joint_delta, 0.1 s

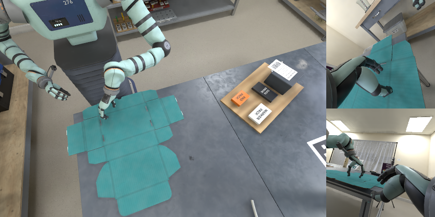R joints -28 36 -24 129 13 10 30, 297 -140 804, 49 69 -54, 77 -5 64, 31, tips 13 18 104, 18 61 105, 4 62 105. L joints 39 33 -43 115 61 -85 39, 438 41 789, 0 0 -100, -65 76 0, 48, tips 12 -9 104, 17 -69 105, 3 -70 105. Torso joints 205. Base. Camera 868 176 1483, -46 14 -88, 31 95 -2

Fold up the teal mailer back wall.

R487480524500548482542503t500498500i500502500m500500501 L500500500500500500500501t500500500i500500500m500500500 B500500500
